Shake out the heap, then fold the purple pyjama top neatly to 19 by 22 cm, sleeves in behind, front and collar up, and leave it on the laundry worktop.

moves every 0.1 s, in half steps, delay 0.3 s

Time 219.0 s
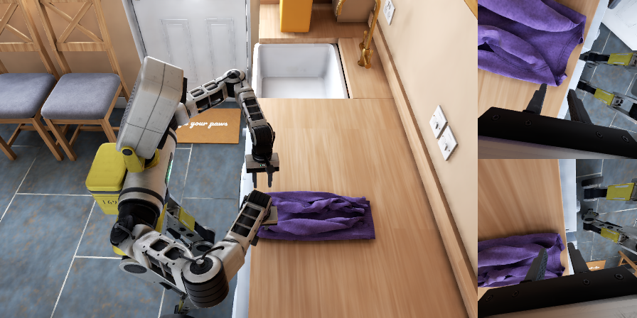C550 R504757391500598520400500500039e474680318 L509757431500598479400500499040e487704511

hold
R500516500 L500516500
R500534500500500500497 L499534497
R500542500e514510508 L500542496
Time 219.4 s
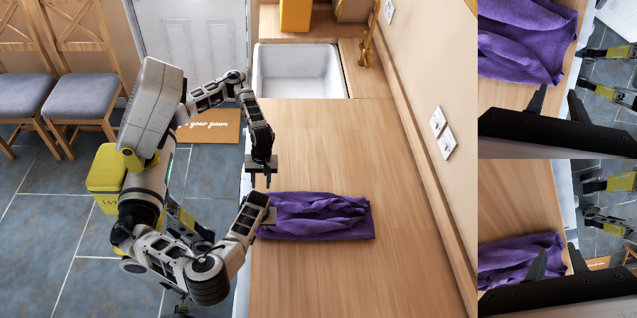C550 R504758392501598521400500506039e475680319 L508758431498598479400499505040e487705512

R501540498 L500542496
R501540498 L497542497
R499538497 L497538497
R500522500 L501524498
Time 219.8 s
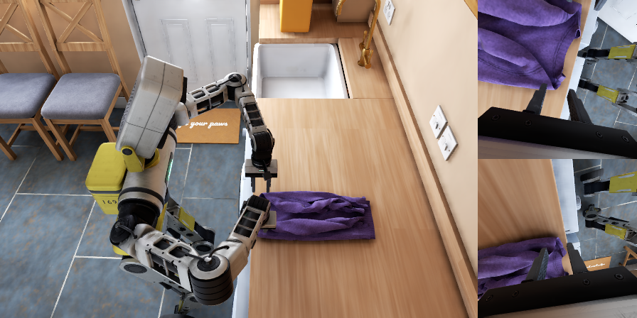C550 R504765392501598521400500505036e477682320 L508765431498598479400499505040e487707511

R500508500500500500492 L501508498501500498491
R503500499 L503500499
R504500500500500500491 L504500500500502500489
R504500500 L506500501
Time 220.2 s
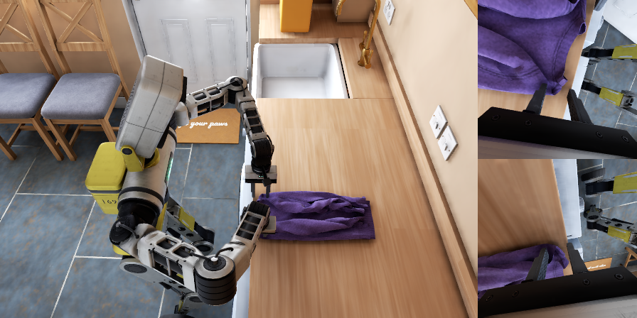C550 R504771392501598521400500506036e479685321 L508771430498598480400499505040e488711510

R504500500500500500492 L504500500500500500490
R506500501 L505500498500500500490
R506500501500500500493 L507500499500500500494
R504500500 L506500501
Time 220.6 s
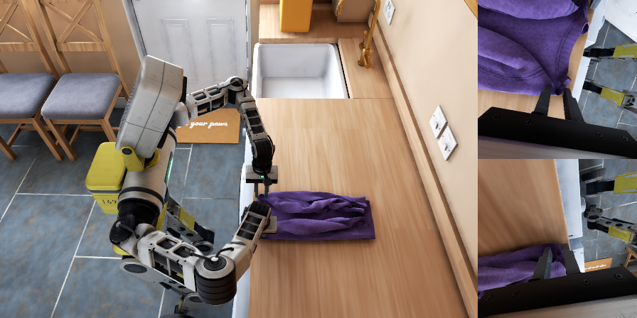C550 R505771391501598521400500506014e479685321 L509771430499598480400500506014e488711510

R504500500500500500495 L506500501500500500495
R504500500 L506500501
R504502500 L504502500
L504502500
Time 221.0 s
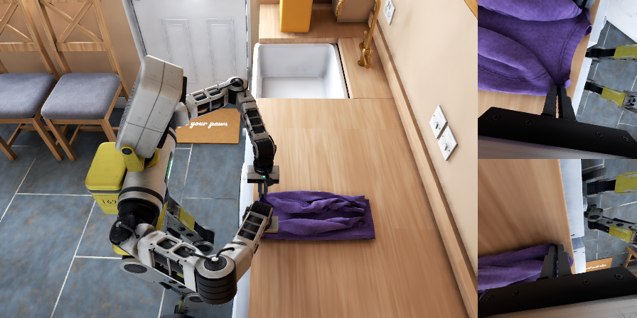C550 R506771391501598521400500506002e479685321 L510771430499598480400500506002e488711509

hold
hold
L500500500
hold
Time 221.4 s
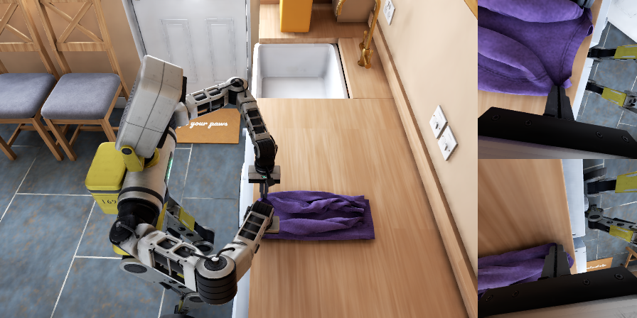C550 R506771391501598521400500506002e479686321 L511771430499598480400500506002e488711509

hold
R498486499 L497486501
R494472499 L493472501
R492464499 L490464502
R491464500 L490464502
R491466500 L493466501
R492466499 L491466500
